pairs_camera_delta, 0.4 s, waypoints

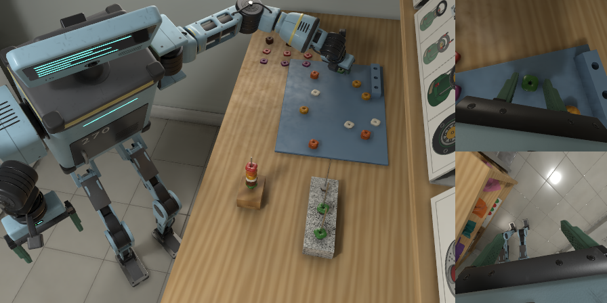R -385 198 925, 4 65 76, -78 50 -38, 110. L 438 -322 1612, 39 18 90, 79 44 -43, 48. Base. Camera 1055, -4 -65 -76

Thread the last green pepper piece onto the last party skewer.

R: position x=+0 y=+0 z=+0 | L: position x=+0 y=+0 z=+0 rotation rx=-0.1 ry=+0.0 rz=+0.1 grip=-24 | base forward=+0 left=+0 turn_left=+0.0
